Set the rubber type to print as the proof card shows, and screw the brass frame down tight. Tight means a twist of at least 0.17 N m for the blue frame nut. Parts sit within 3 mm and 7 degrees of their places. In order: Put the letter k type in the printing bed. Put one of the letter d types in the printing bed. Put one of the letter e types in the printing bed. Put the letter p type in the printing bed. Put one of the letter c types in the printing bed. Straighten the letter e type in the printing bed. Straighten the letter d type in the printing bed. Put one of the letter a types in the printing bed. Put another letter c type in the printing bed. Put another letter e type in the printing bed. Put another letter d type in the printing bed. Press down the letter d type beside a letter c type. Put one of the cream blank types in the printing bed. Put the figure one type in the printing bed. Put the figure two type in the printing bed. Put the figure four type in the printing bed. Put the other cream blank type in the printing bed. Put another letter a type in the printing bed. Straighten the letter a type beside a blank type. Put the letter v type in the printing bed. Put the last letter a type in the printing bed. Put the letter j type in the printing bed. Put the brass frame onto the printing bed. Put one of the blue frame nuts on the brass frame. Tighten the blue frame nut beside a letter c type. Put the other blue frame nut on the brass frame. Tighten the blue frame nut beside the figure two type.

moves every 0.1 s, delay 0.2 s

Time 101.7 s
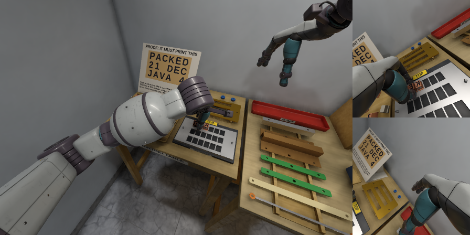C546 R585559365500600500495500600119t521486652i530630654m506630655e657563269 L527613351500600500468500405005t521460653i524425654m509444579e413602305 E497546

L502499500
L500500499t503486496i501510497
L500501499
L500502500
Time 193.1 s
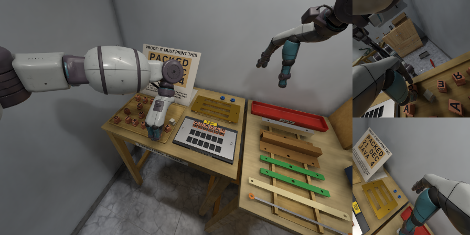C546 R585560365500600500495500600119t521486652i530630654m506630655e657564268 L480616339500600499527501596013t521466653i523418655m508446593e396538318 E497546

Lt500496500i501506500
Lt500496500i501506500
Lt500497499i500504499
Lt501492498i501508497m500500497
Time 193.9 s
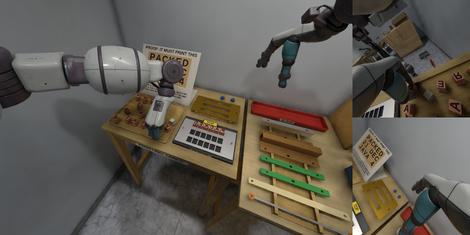C546 R585560365500600500495500600119t521486652i530630654m506630655e657564268 L480616339500600499527501596005t521461653i524426655m509446590e396538318 E497546

Lm500500496
Lt502486496m500500496
L500499500
L500497500m500500496
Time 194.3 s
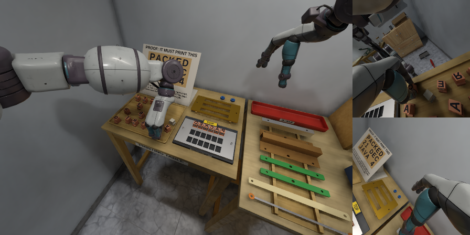C546 R585560365500600500495500600119t521486652i530630654m506630655e657564268 L480616339500600499527501596004t521461653i524426655m509446584e396538318 E497546

L500493501
L499490501
L499487500m500499498e498490499
L500485500
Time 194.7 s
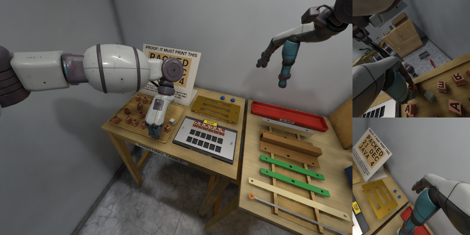C546 R585560365500600500495500600119t521486652i530630654m506630655e657564268 L480614339500600500527500596004t521461653i524426655m509446580e396538318 E497546

L501483500
L501483501500498500500
L501486500500495500500
L502488500500493500500
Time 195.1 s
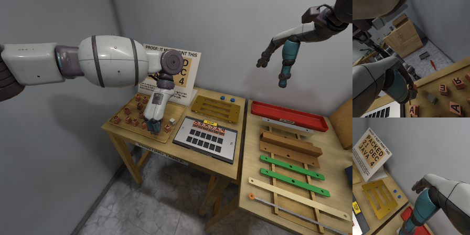C546 R585560365500600500495500600119t521486652i530630654m506630655e657564268 L480607339500600500527500596005t521461653i524426655m509445579e395534317 E497546

L504491500500490500500e497494498
L506494501500487500500
L507497501500484500500
L507500501500482500500
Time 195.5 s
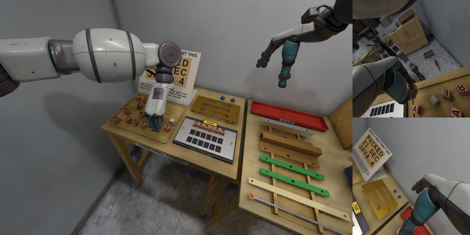C546 R585560365500600500495500600119t521486652i530630654m506630655e657564268 L482603339500600500515500599005t521461653i524426655m509445579e394532317 E497546

L507500501500481499500e492501496
L507501501500481499500
L508500500500481499500
L508500501500481499500e490501495
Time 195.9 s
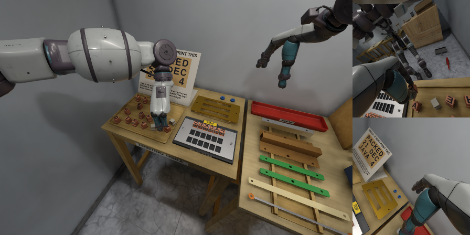C546 R585561365500600500495500600119t521486652i530630654m506630655e657564268 L485603340500600500489500599005t521461653i524426655m509445579e392532315 E497546

L507500501500481499500
L507500501500481500500
L507499501500481499500e489498493
L507500500500481499500
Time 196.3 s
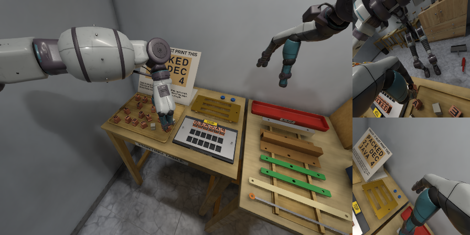C546 R585559365500600500495500600119t521486652i530630654m506630655e657563269 L488602340499600500461500592005t521461653i524426655m509445579e388532313 E497546

L507500500500481499500
L508500500500481499500
L508500501500481499500e489497493
L508500501500481499500
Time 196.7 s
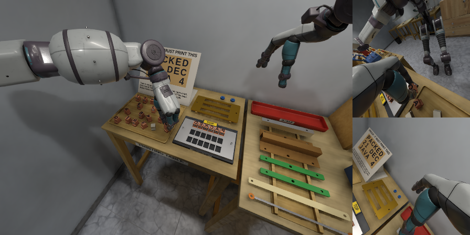C546 R585560365500600500495500600119t521486652i530630654m506630655e657564269 L491603340499600500437500578005t521461653i524426655m509445579e384532311 E497546

L507499501500481500500
L507499501501481500500
L507500500501481499500e490492492
L508500500501481499500
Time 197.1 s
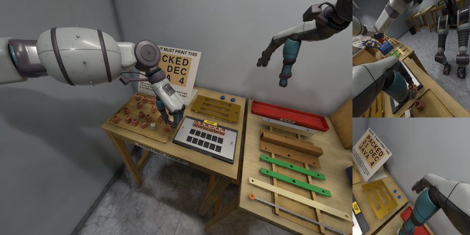C546 R585559365500600500495500600119t521486652i530630654m506630655e657563269 L495601341499600499418500557005t521461653i524426655m509445579e380530308 E497546

L508499500500481499500
L508501500500482499500
L508500501501481499500e494487494
L508500501501481500500t503486496m500499500
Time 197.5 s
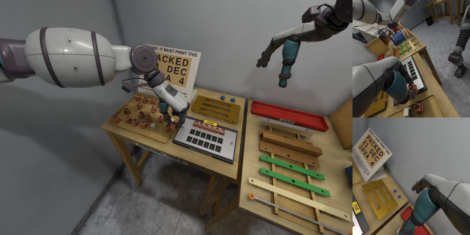C546 R585560365500600500495500600119t521486652i530630654m506630655e657563269 L498602341499600499405500532005t521461653i524426655m509445579e377527306 E497546

L507499500500481500500
L508499500500481499500e500479496
L508500500501481499500
L508500501501482500500
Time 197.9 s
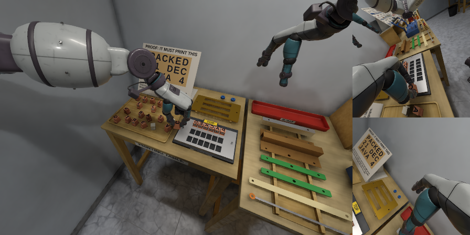C546 R585559365500600500495500600119t521486652i530630654m506630655e657563269 L501601341499600499400500505005t522461653i524426655m509444579e375520304 E497546

L507502501501482500500
L507501501501481500500
L507500501501481500500e515468500
L508499500500481500500
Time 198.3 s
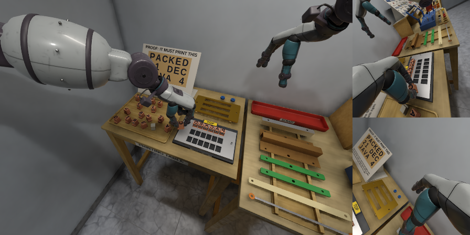C546 R585560365500600500495500600119t521486652i530630654m506630655e657563269 L505602342500600499403500477005t522461653i524426655m509444579e378511303 E497546

L508499500500481500500
L508500501500481500500
L507500501501481500500
L507500501501481500500
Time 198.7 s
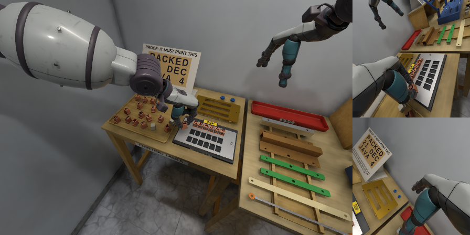C546 R585560365500600500495500600119t521486652i530630654m506630655e657563269 L508602342500600499413499451005t522461653i524426655m509444579e383500304 E497546

L508500500501481500500
L508499500500481500500e511507509
L508500501500480501500
L508500501501481501500
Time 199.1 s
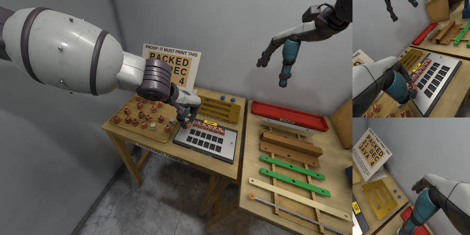C546 R585560365500600500495500600119t521486652i530630654m506630655e657563269 L511602342500600499430500429005t522461653i524426655m509444579e386504306 E497546

L508501500501482501500
L507500500500483500500e519501510
L506502500500485500500
L506503501501488501500
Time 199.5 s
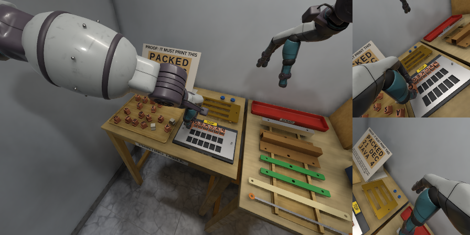C546 R585560365500600500495500600119t521486652i530630654m506630655e657563269 L514602343500600499452500412005t522460653i524426655m509444579e392506311 E497546

L504506500500491501500
L502507500500494500500
L501507500
L500506500
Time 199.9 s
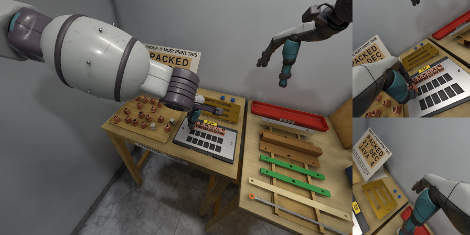C546 R585560365500600500495500600119t521486652i530630654m506630655e657563269 L516604343500600499467499406005t522460653i524426655m509444579e398507314 E497546

L500503500500500501500
hold
hold
hold
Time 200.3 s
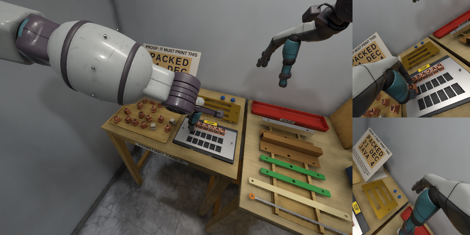C546 R585560365500600500495500600119t521486652i530630654m506630655e657563269 L517606343500600499468499405005t522460653i524426655m509444579e400509315 E497546

hold
L500501500
L500503501500499500500
L500504501
L501505501500499500500e503501502
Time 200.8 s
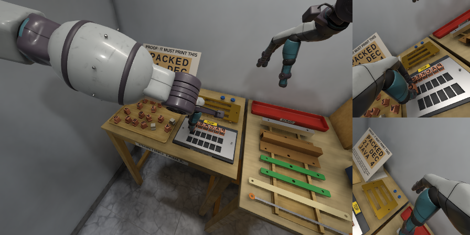C546 R585560365500600500495500600119t521486652i530630654m506630655e657563269 L517606343500600499468499405005t522460653i524426655m509444579e400509316 E497546

L501505501
L500505500
L499506500
L500505501
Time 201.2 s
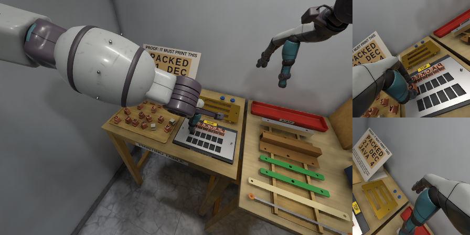C546 R585560365500600500495500600119t521486652i530630654m506630655e657564268 L517608344500600499470499405005t522460653i524426655m509444579e401510316 E497546

L500505501
L500505500
L500504500
L500503500
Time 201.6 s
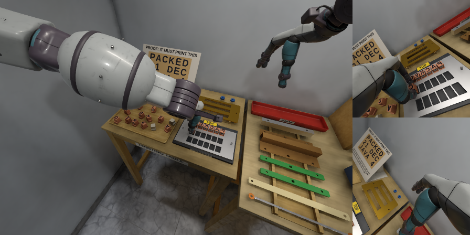C546 R585560365500600500495500600119t521486652i530630654m506630655e657564268 L517611344500600499470499405005t522460653i524426655m509444579e401512317 E497546

L500502500
L500502499
hold
L500502500
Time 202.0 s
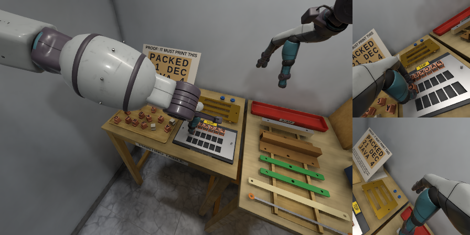C546 R585560365500600500495500600119t521486652i530630654m506630655e657564268 L517612344500600500470499405005t522461653i524426655m509444579e401513317 E497546

L500503500
L500500500
hold
hold
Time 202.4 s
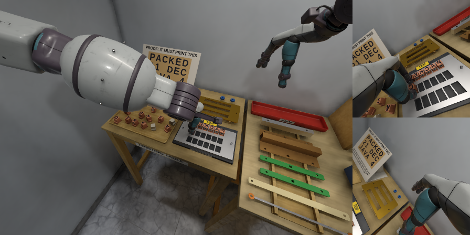C546 R585560365500600500495500600119t521486652i530630654m506630655e657564269 L517612344500600500470500405005t522461653i524426655m509444579e401513317 E497546

hold
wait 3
L499501500
L499502500
hold
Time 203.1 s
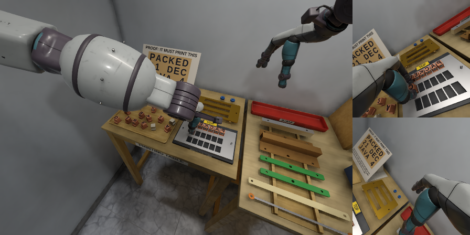C546 R585560365500600500495500600119t521486652i530630654m506630655e657564268 L517612344500600500470499405005t522461653i524426655m509444579e401513317 E497546

hold
L500502501500499500500
L500501500
L500500499500500500500
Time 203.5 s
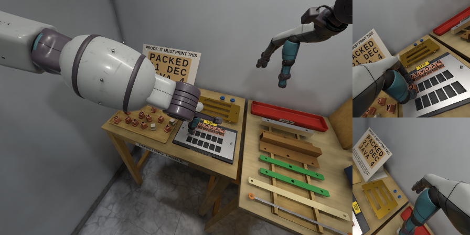C546 R585560365500600500495500600119t521486652i530630654m506630655e657564268 L517612344500600500469500405005t522461653i524426655m509444579e401513317 E497546

L499500500
L499499500
hold
L500500500
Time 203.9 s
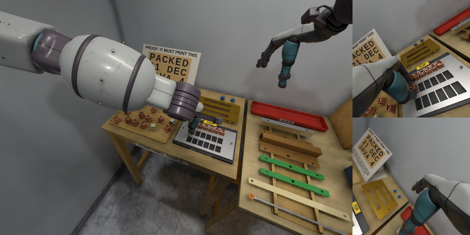C546 R585560365500600500495500600119t521486652i530630654m506630655e657564268 L517612343500600500470500405005t522461653i524426655m509444579e401513317 E497546

L500501501
L500502501
L500502500
L500503500
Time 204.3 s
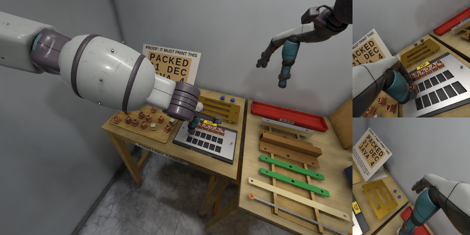C546 R585560365500600500495500600119t521486652i530630654m506630655e657564268 L517612344500600500470500405005t522461653i524426655m509444579e401514317 E497546

hold
L499501502
L500500501
L501501500
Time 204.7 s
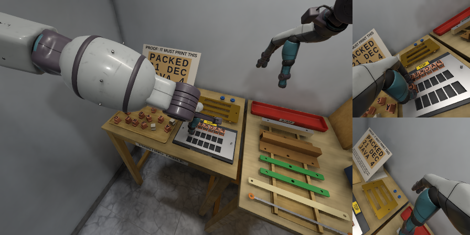C546 R585560365500600500495500600119t521486652i530630654m506630655e657564269 L517612344500600500470500405005t522461653i524426655m509444579e401514317 E497546

hold
L501502500t501487496
hold
L500502500
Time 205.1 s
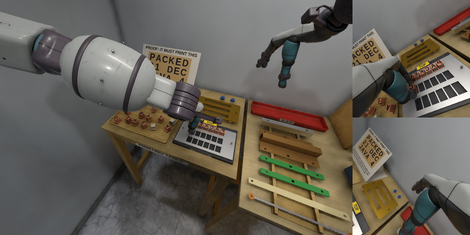C546 R585560365500600500495500600119t521486652i530630654m506630655e657564268 L517612344500600500470500405005t522461653i524426655m509444579e401514317 E497546

L501501501
L501500500
L500501500
L500502500
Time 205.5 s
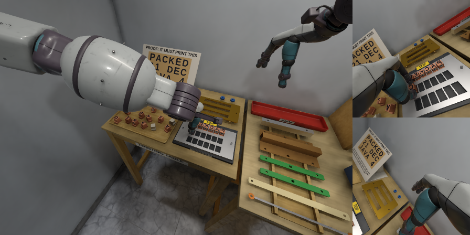C546 R585560365500600500495500600119t521486652i530630654m506630655e657564268 L517612344500600500470500405006t522461653i524426655m509444579e401514317 E497546

hold
L500503500
L500502500
L501501499
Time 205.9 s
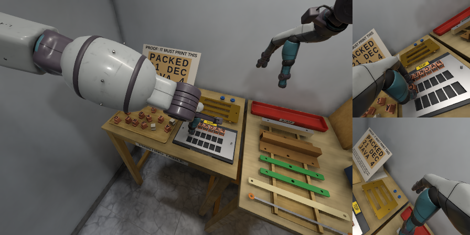C546 R585560365500600500495500600119t521486652i530630654m506630655e657564269 L517612344500600500470500405006t522461653i524426655m509444579e401514318 E497546

hold
hold
L500502500
hold
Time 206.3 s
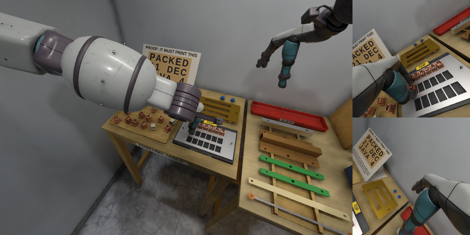C546 R585560365500600500495500600119t521486652i530630654m506630655e657564268 L517612343500600500470500405006t522461653i524426655m509444579e401514318 E497546

hold
L500502499
L499501499
hold
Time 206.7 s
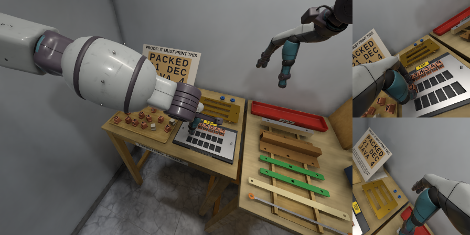C546 R585560365500600500495500600119t521486652i530630654m506630655e657564268 L517612344500600500470500405006t522461653i524426655m509444579e401514318 E497546

hold
L500502500
hold
hold
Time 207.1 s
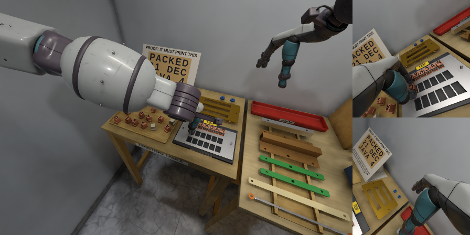C546 R585560365500600500495500600119t521486652i530630654m506630655e657564268 L517612343500600500470500405006t522461653i524426655m509444579e401514317 E497546

L498501499
L499501499
hold
L500502500
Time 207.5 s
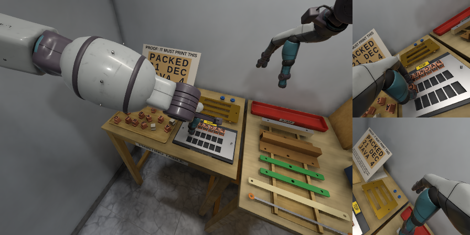C546 R585560365500600500495500600119t521486652i530630654m506630655e657564268 L517612343500600500470500405005t522461653i524426655m509444579e401515317 E497546

hold
L500503500
L499502500
L498501500
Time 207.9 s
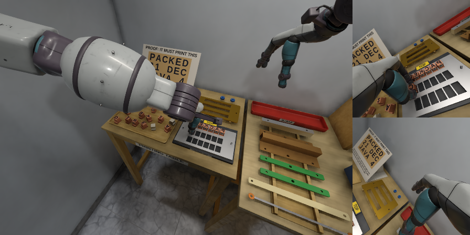C546 R585560365500600500495500600119t521486652i530630654m506630655e657564269 L517612344500600500470500405006t522461653i524426655m509444579e401515318 E497546

hold
hold
L500502500
hold
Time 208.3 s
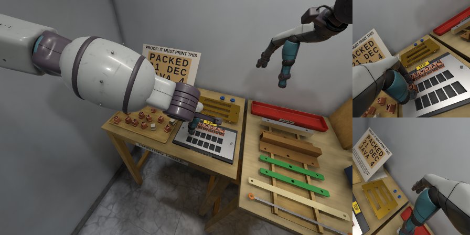C546 R585560365500600500495500600119t521486652i530630654m506630655e657564268 L517612344500600500470500405006t522461653i524426655m509444579e400515317 E497546

hold
L499500500
L498500501
L497500502
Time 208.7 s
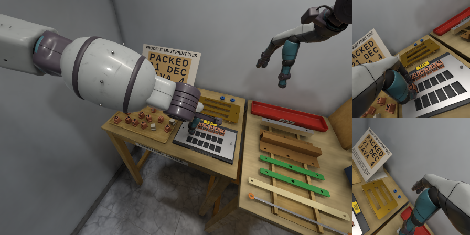C546 R585560365500600500495500600119t521486652i530630654m506630655e657564268 L517612344500600500470500405006t522461653i524426655m509444579e400515317 E497546

L498499501
L500499501
L502500501
L502501501
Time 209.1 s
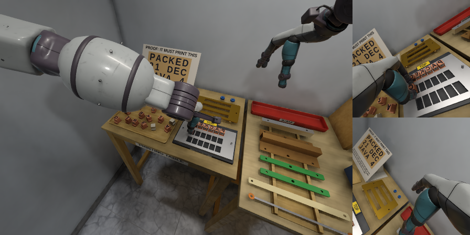C546 R585560365500600500495500600119t521486652i530630654m506630655e657564268 L516612344500600500470500405006t522461653i524426655m509444579e400515317 E497546

L501502501
L500502500
hold
L499502501
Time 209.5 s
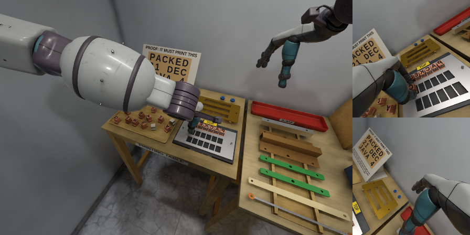C546 R585560365500600500495500600119t521486652i530630654m506630655e657564269 L517612344500600500470500405006t522461653i524427655m509444579e400515317 E497546

L500501501
L501500501
hold
L501499500
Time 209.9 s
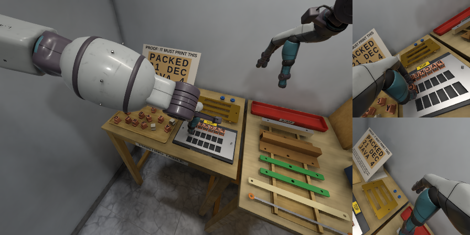C546 R585560365500600500495500600119t521486652i530630654m506630655e657564269 L517612344500600500470500405006t522461653i524427655m509444579e400515317 E497546

L502499500
L502500500
L501502500
L500503500
